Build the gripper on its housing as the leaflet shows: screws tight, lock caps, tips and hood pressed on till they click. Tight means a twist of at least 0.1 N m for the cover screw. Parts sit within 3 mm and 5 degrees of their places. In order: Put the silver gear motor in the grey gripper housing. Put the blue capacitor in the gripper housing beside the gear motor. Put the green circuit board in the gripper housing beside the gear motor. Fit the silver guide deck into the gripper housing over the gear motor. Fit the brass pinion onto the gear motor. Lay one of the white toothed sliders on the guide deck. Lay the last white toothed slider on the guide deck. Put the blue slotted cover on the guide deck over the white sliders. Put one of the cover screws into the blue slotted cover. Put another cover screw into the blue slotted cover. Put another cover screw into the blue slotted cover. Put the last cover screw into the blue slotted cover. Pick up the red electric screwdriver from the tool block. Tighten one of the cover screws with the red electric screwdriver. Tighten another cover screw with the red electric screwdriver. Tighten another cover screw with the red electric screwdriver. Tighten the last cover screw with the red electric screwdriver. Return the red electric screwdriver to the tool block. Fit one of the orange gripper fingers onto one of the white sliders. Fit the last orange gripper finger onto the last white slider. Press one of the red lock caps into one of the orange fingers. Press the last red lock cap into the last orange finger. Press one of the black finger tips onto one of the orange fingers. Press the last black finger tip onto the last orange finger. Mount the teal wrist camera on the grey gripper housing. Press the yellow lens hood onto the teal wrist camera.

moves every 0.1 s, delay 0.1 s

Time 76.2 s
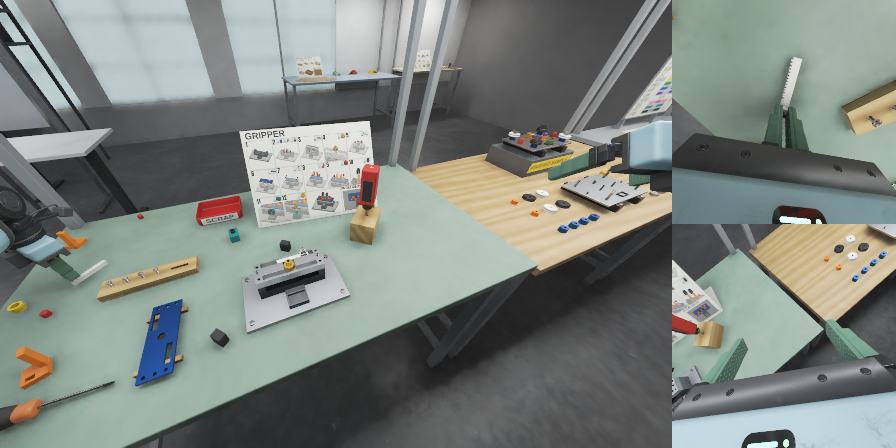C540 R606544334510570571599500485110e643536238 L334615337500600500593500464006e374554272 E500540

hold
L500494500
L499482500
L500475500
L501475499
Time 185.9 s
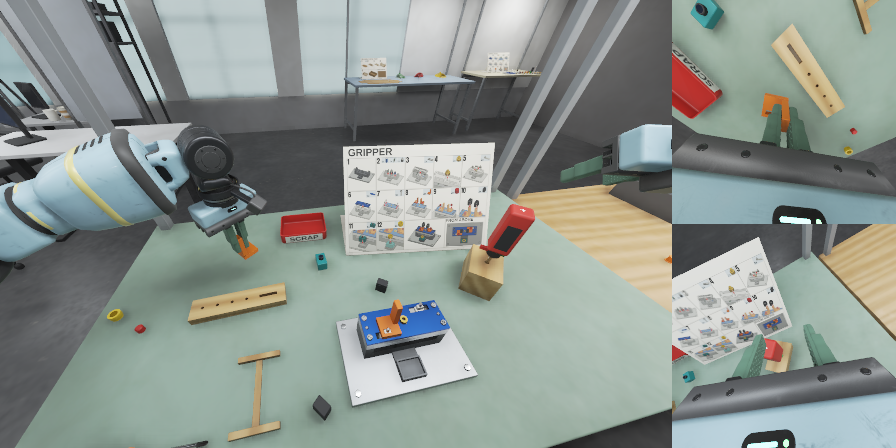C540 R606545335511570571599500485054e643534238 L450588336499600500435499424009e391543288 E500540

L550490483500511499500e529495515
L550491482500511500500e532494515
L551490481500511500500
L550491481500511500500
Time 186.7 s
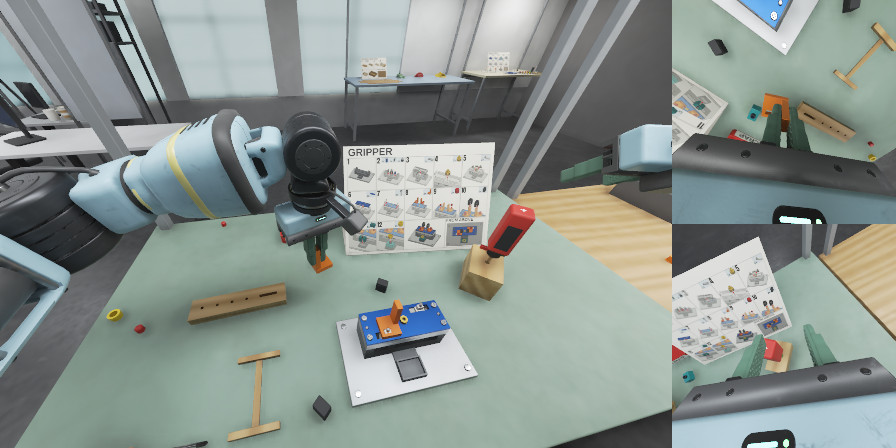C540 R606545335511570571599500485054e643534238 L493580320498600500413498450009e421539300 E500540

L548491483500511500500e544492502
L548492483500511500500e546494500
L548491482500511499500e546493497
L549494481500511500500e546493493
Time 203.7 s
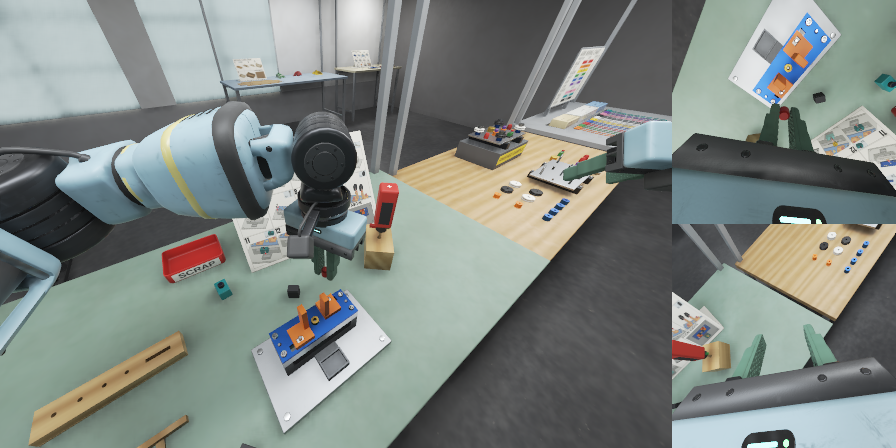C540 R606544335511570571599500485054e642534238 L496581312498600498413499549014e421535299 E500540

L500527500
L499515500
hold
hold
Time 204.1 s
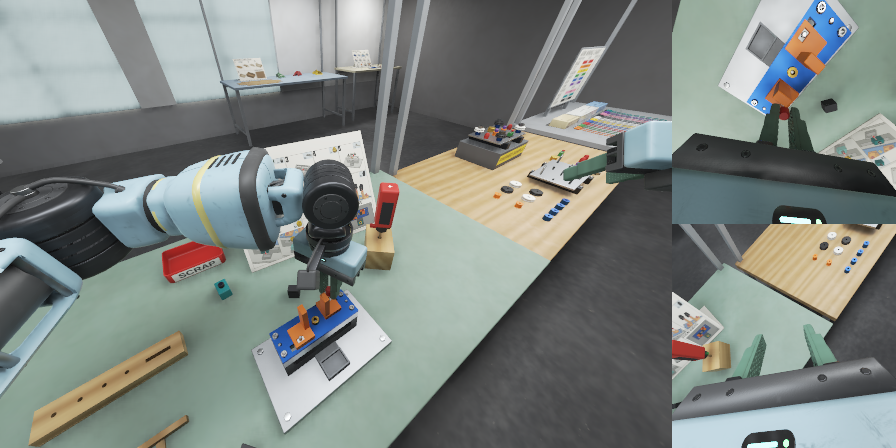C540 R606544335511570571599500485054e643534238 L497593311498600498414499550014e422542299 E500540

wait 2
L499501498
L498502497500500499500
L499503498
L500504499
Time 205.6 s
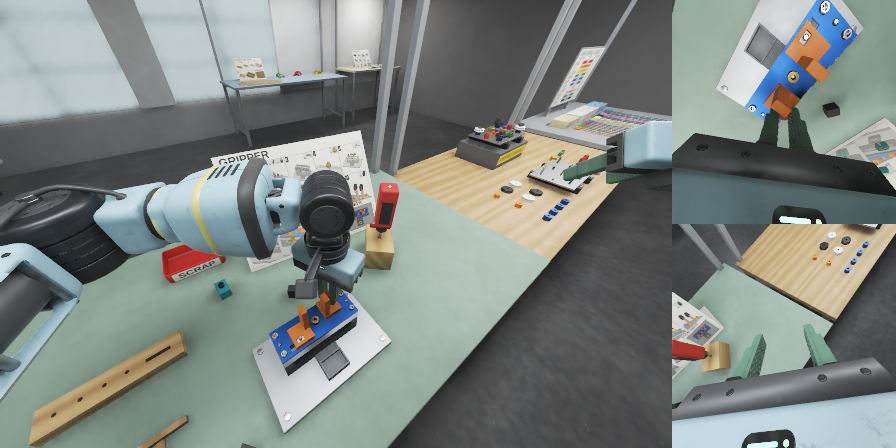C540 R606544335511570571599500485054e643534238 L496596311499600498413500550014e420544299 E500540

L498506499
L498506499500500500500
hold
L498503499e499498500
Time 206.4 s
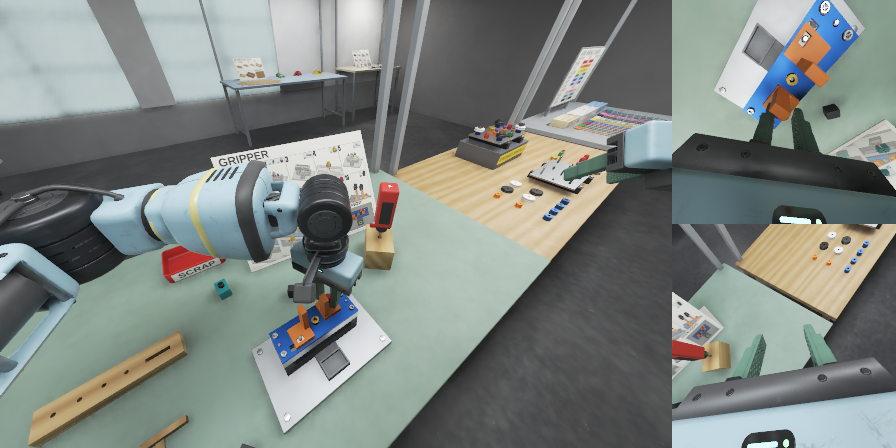C540 R606544335511570571599500485054e643534238 L496597310499600499413500550028e420544299 E500540

L500497500
L500497500
hold
hold
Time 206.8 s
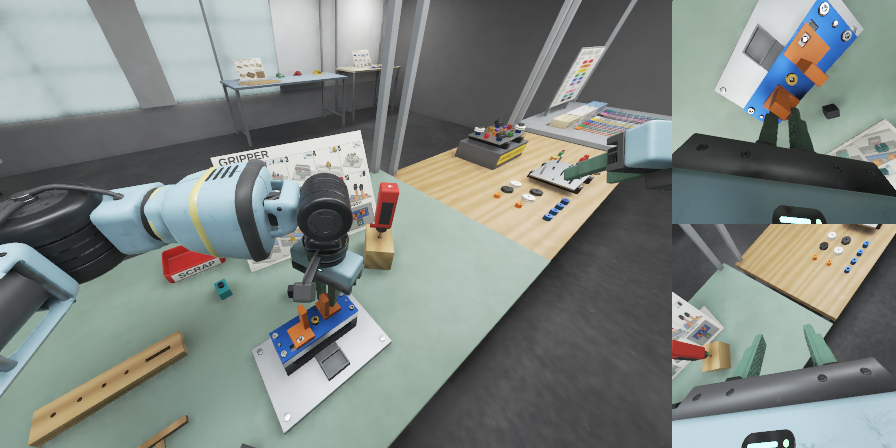C540 R606544335511570571599500485054e643534238 L496597310499600499414500550015e420543299 E500540

hold
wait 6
L500498501500500500505
hold
L500499500
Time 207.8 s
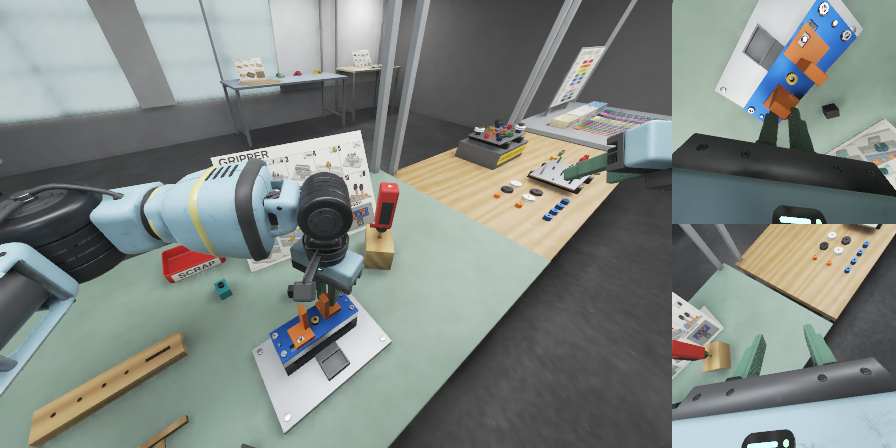C540 R606544335511570571599500485054e643534238 L496596310499600499413500550015e420543299 E500540

hold
L501495500
L501485500
L501472501500499500500
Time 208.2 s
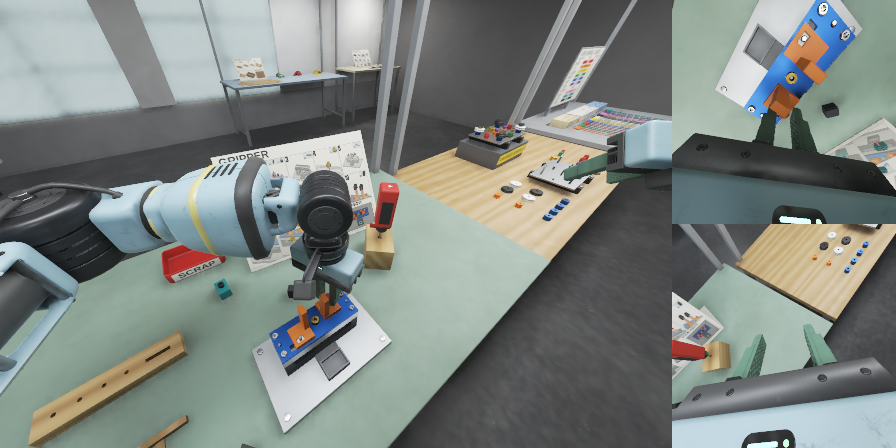C540 R606544335511570571599500485054e643534238 L496595310499600499413500550020e420543299 E500540

L500460501
L490461502500492500509e491477496
L474474505500480500500
L462489507500471500500
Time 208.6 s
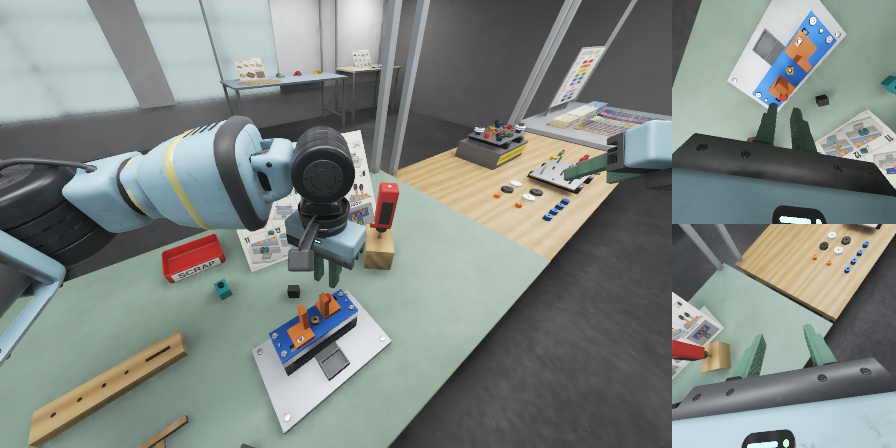C540 R606544335511570571599500485054e642534238 L494580311499600499411500545025e419535298 E500540

L457502507500467500500
L457509507500467500500
L457511506500467500500e464503484
L457512506500467501500
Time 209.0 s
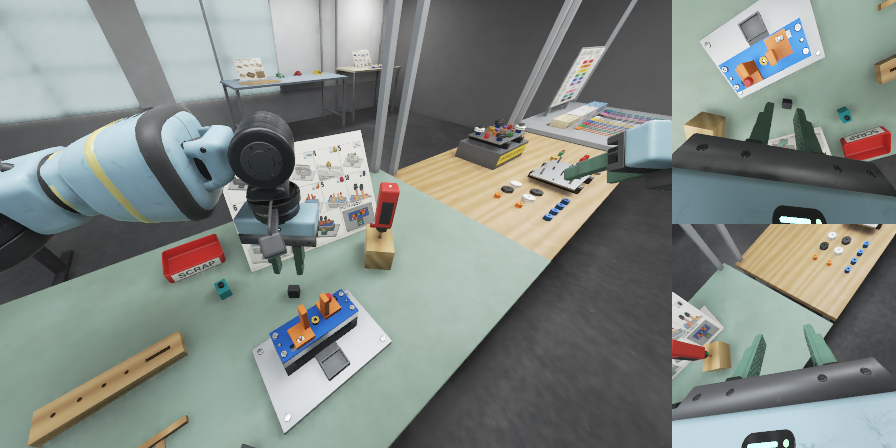C540 R606544335511570571599500485054e643534238 L477579314500600499400500500029e403535293 E500540

L457513506500467501500
L457514507500467500500
L457514507500467500500
L458513507500467501500e472504478
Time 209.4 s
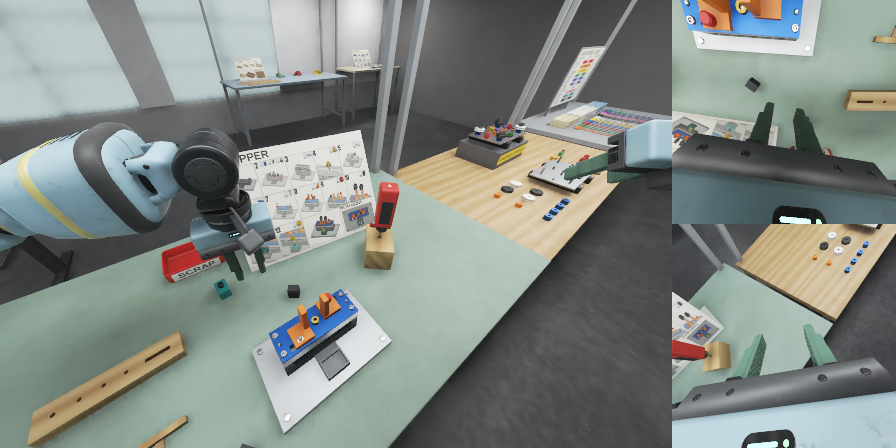C540 R606543335511570571599500485054e643534238 L458585317501600499413500451029e388537285 E500540

L458512507500467501500
L457511507500467500500
L457513507500467500500
L458512508500468501500
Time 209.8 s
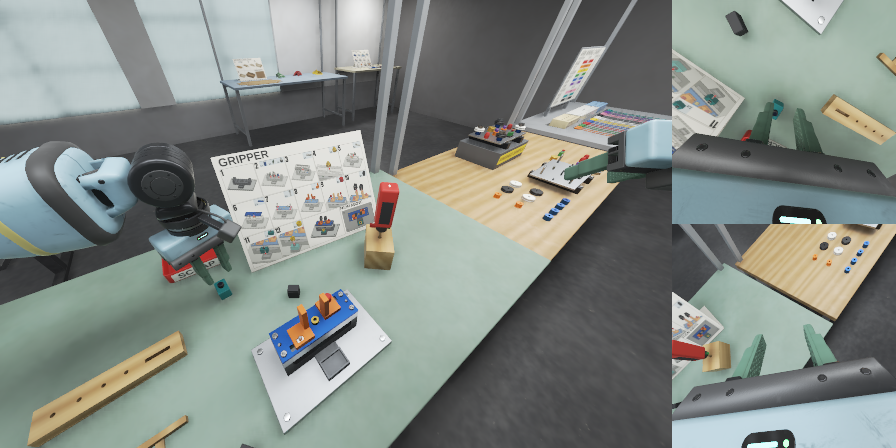C540 R606543335511570571599500485054e643534238 L439590320501600499448500415029e376540275 E500540

L459512507500467501500
L459512506500467501500e484502479
L458513505500467501500e486501480
L458512506500467501500
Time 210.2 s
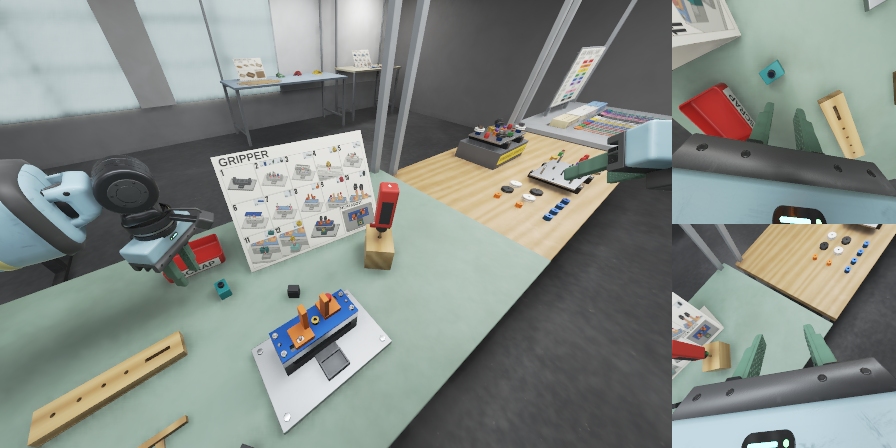C540 R606544335511570571599500485054e643534238 L420596323500600499496499400029e369542266 E500540

L458512506500468500500
L463510506500472500500
L472507505500478501500
L483504504500486501500
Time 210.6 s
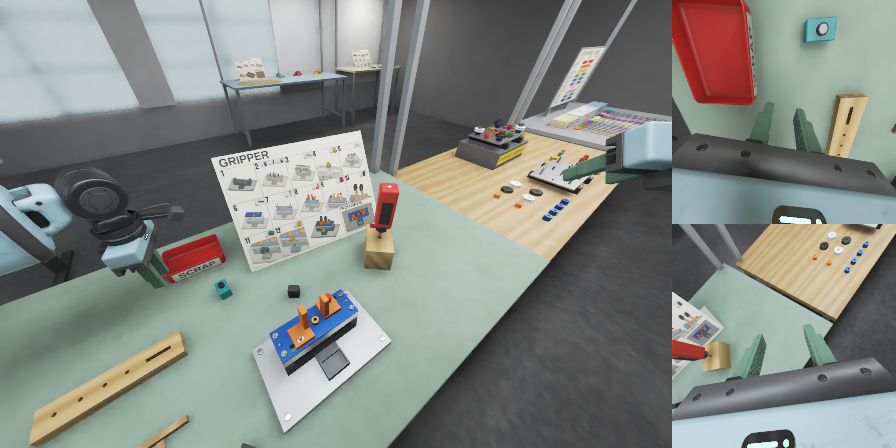C540 R606544335511570571599500485054e643534238 L403601326500600499542499409029e364545259 E500540

L493502502
L498500500
hold
hold
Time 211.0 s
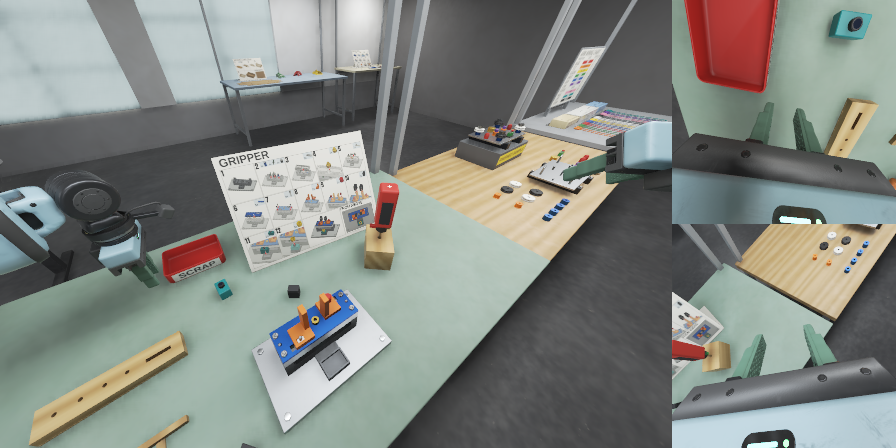C540 R606544335511570571599500485054e643534238 L398603327500600499553499416029e364545258 E500540

B499499504
B495495515
B490489530
B485484545
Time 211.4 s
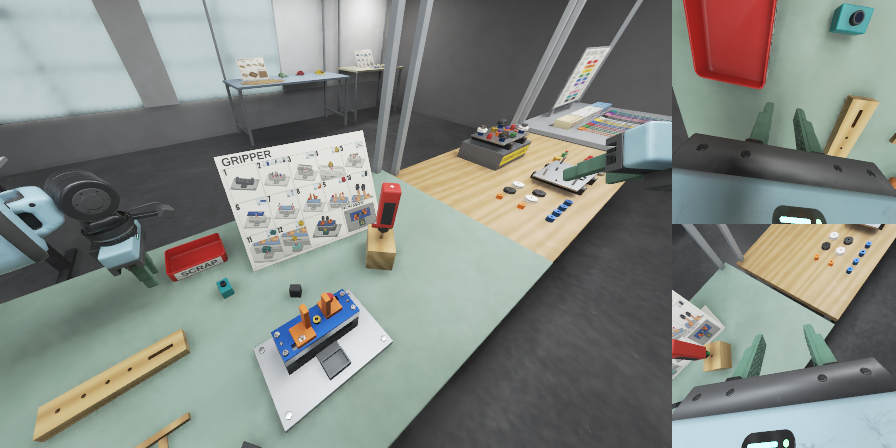C540 R606544335511570571599500485054e643534238 L398603326500600499553499415029e364545258 E500540

B482479557
B480476565
B479475569
B479476567
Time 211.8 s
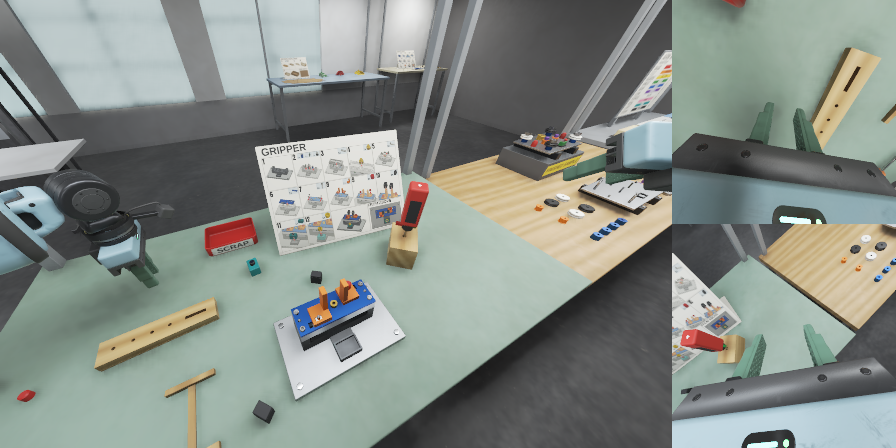C540 R606544335511570571599500485054e643534238 L398602327500600499553500415029e364545258 E500540

B480477563
B483480555
B487485543
B491490529
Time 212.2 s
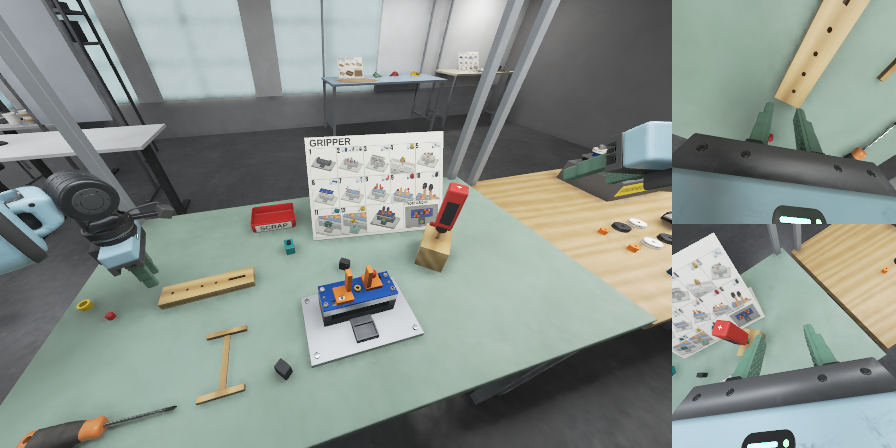C540 R606544335511570571599500485054e643534239 L398602327500600499553500415029e363545259 E500540

B496495514
hold
hold
hold
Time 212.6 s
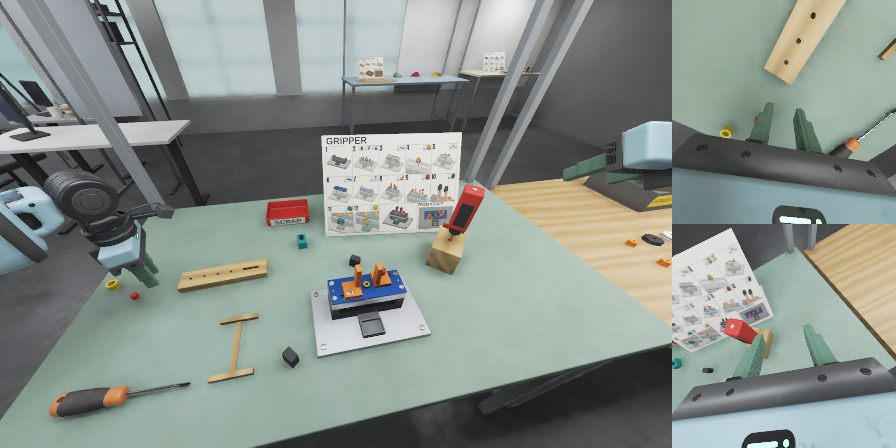C540 R606544335511570571599500485054e643534238 L398602327500600499553500415029e363545258 E500540

hold
hold
hold
hold
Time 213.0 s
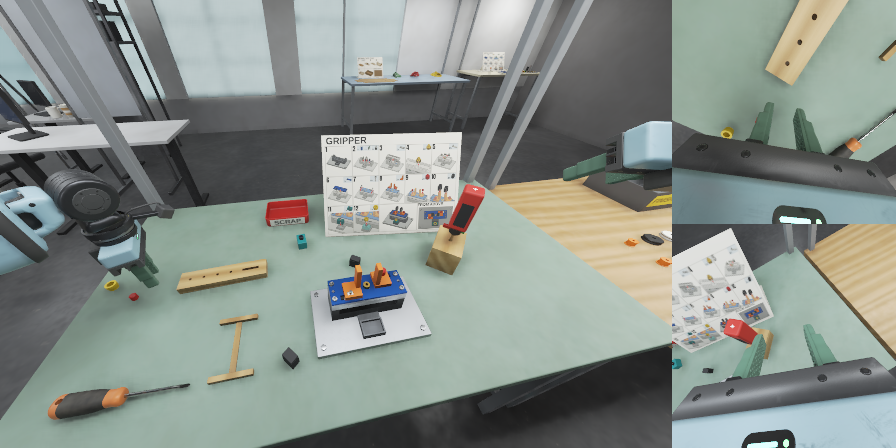C540 R606544335511570571599500485054e643534238 L398602327500600499553500415029e364545258 E500540

L492501500500493500500
L484501500500486500500
L476502500500479500500
L471503500500475500500
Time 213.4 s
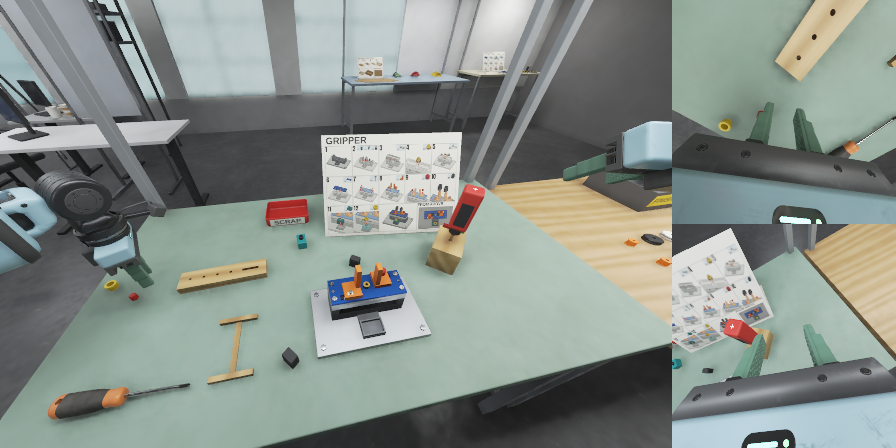C540 R606544335511570571599500485054e643534238 L393603327500600499565500424029e363545257 E500540

L469505500500474500500
L472508500500475501500
L482513501500484501500
L492515501500493500500
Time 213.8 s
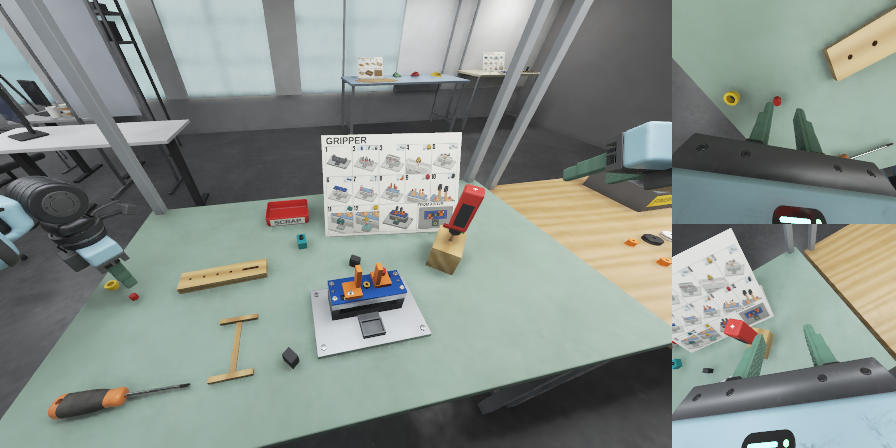C540 R606544335511570571599500485054e643534238 L381606327499600499588500453029e361546253 E500540

L498510500
hold
hold
L498509497
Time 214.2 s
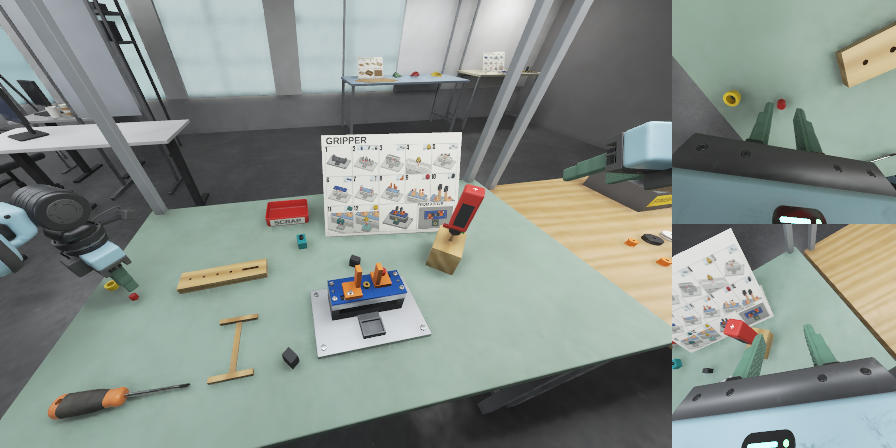C540 R606544335511570571599500485054e643534238 L380609327500600499590500456029e361547253 E500540

L496519495
L496524496
L498522499501500500500e500502500
L500513501
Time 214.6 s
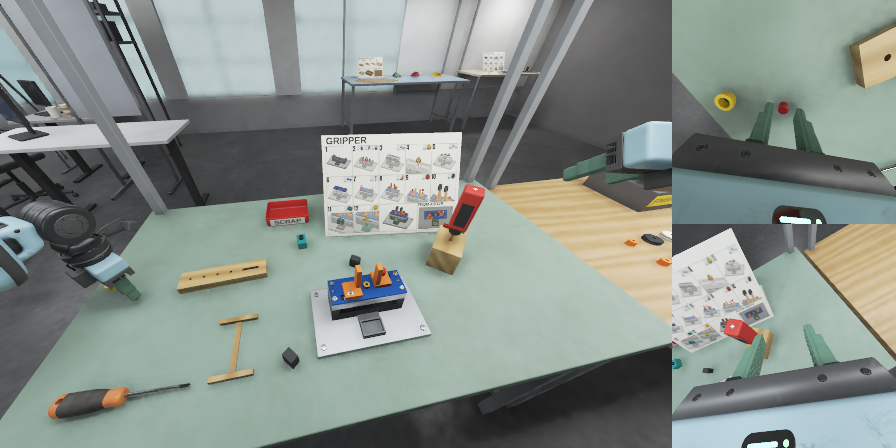C540 R606544335511570571599500485054e643534238 L378617325500600499590500456029e361549252 E500540

hold
hold
L500500499500500500471
hold
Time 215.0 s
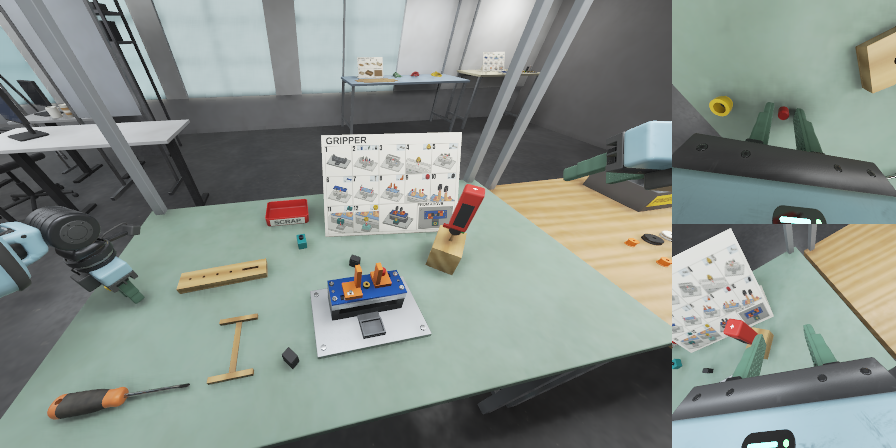C540 R606544335511570571599500485054e643534238 L378619325500600500590500456028e361549252 E500540

L500500500
hold
L500498500
L500489500
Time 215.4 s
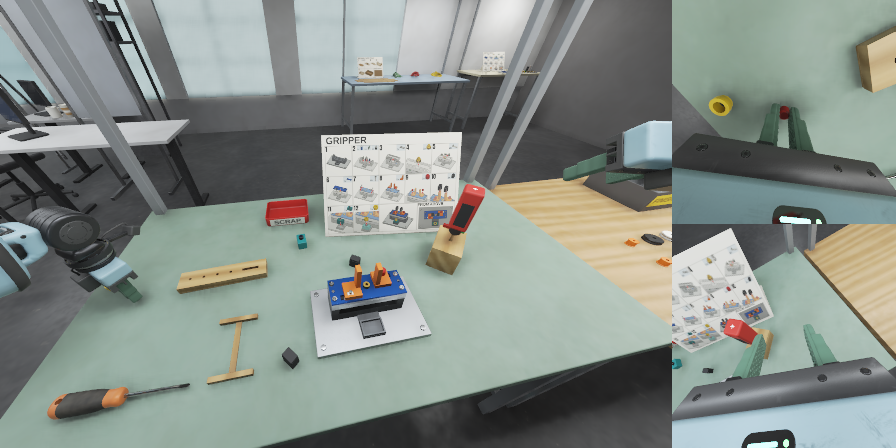C540 R606544335511570571599500485054e643534238 L378619325500600499590500456014e361549252 E500540

L499478500
L499474499
L500478499
L500487500
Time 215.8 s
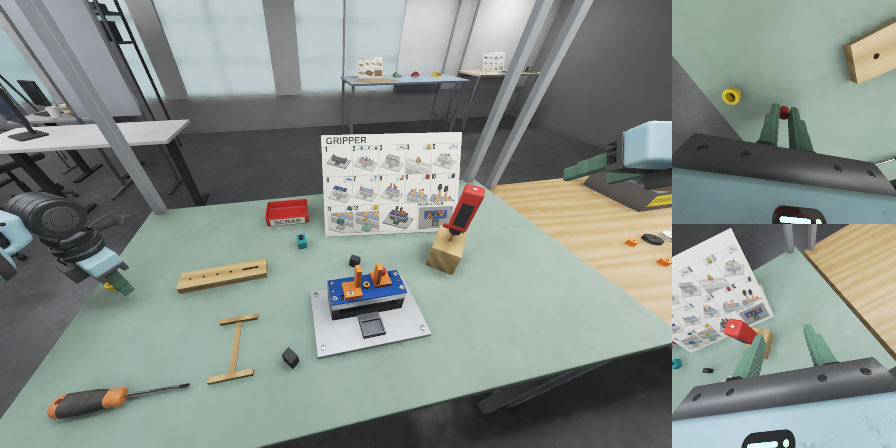C540 R606544335511570571599500485054e643534238 L378610325500600500590500456014e360547251 E500540

hold
L500500500
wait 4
L500501500
hold
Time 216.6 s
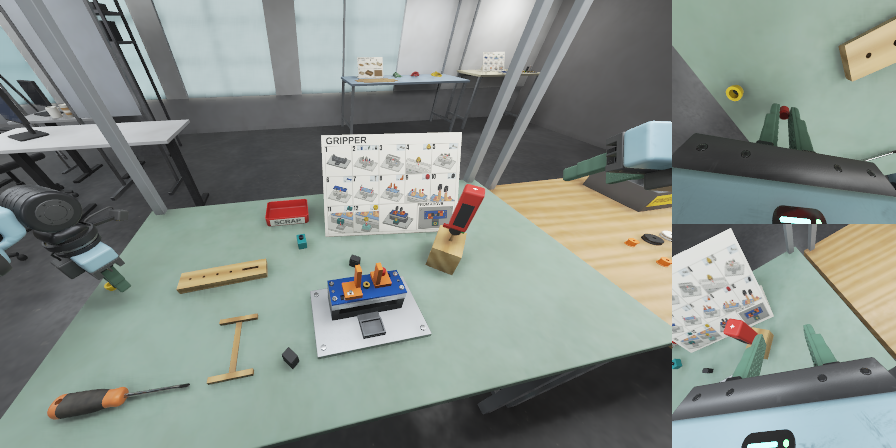C540 R606544335511570571599500485054e643534238 L378608325500600500590500456014e360547251 E500540

hold
hold
L513498499500501500500
L528496498500503500500
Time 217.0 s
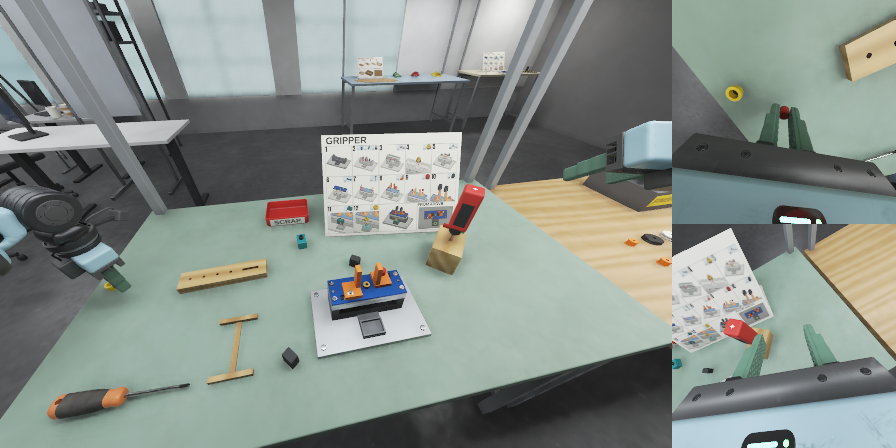C540 R606544335511570571599500485054e643534238 L379608325500600500590500456014e360547251 E500540

L541495497499505500500
L549494496499506500500
L554492496500506500500e509496518
L557491497500506500500e512494522
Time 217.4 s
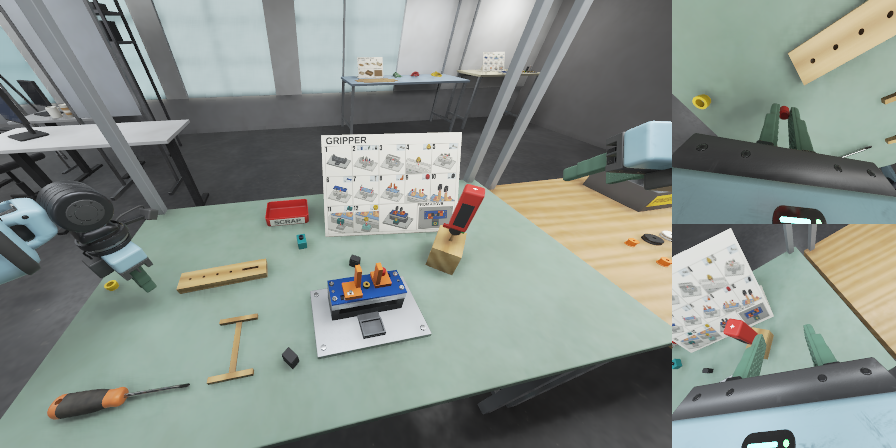C540 R606544335511570571599500485054e643534238 L398606324499600499586500449014e362547255 E500540

L557490496500506500500
L556491496499506500500
L554492496499506500500
L554492496500506500500e522496528
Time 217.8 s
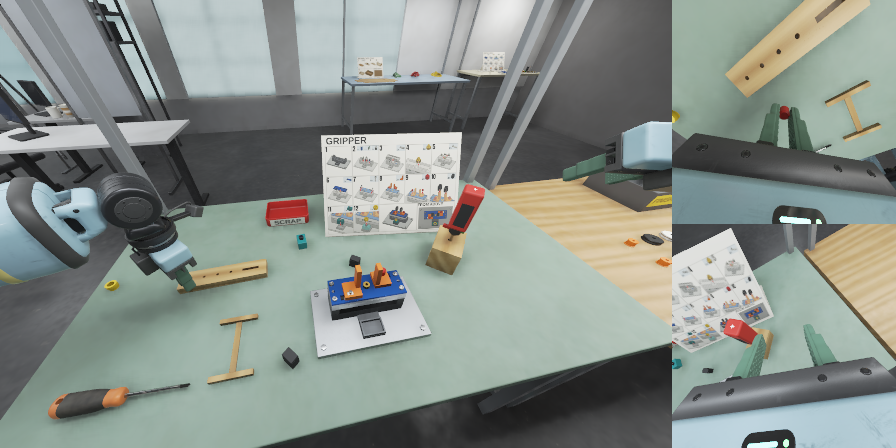C540 R606544335511570571599500485054e643534238 L422602322499600499581500441014e368545266 E500540

L553492495500506500500e524495528
L552492494499506499500e527496528
L554492495499506499500e533496530
L555491497500506500500
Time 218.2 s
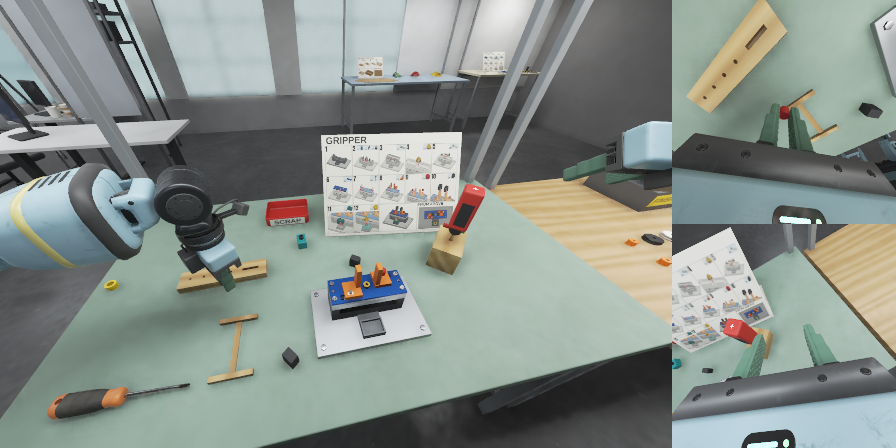C540 R606544335511570571599500485054e643534238 L446598319499600498575500434014e379544278 E500540

L555491496500506500500
L555491495500506500500
L554491495500506500500e543494523
L553492496500506500500e545492520
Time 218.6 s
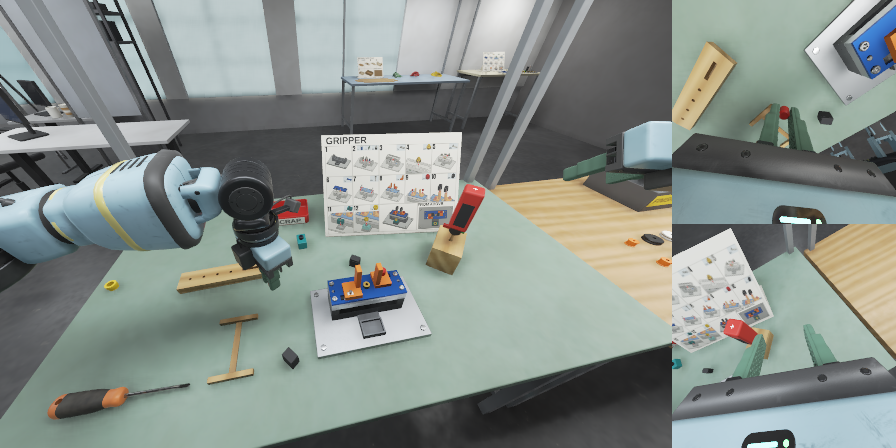C540 R606544335511570571599500485054e643534238 L470594317498600498569500427014e397542291 E500540

L553492496500506500500
L554491496500506499500
L554492496500506499500
L550495496500505500500
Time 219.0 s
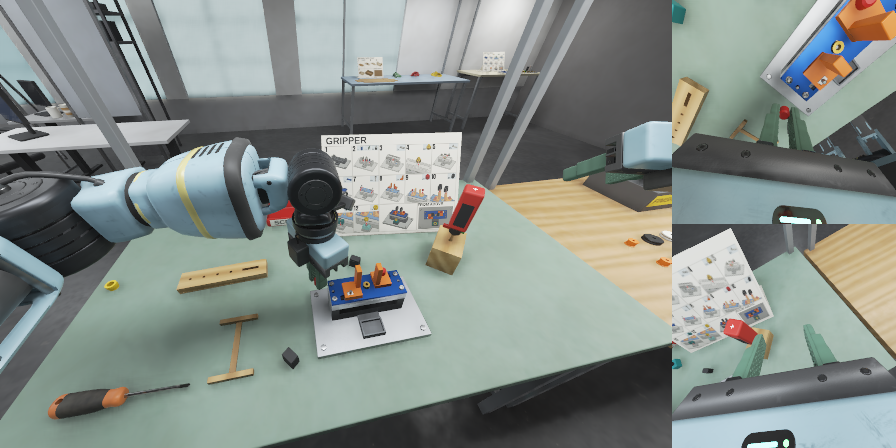C540 R606544335511570571599500485054e643534238 L494590316498600498562500421014e417540299 E500540

L535505497500504500500e534500504
L518513499e518503502
L507511500
hold
